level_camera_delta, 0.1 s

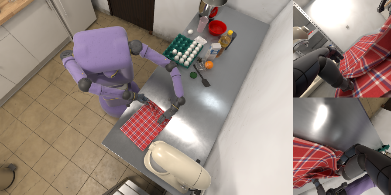R 29 1216 455, 87 18 -47, 25 65 71, 0, tips 17 27 105, 26 40 107, 7 40 107. L 136 1223 320, -35 86 -38, 59 52 62, 70, tips 17 2 106, 26 -84 107, 7 -84 107. Camera 2161, 1 92 38, 100 -1 0

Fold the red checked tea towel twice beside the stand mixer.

R500500500t504535482i500478484m500487493 L500493499507501493505t500504499i500500500m500500500
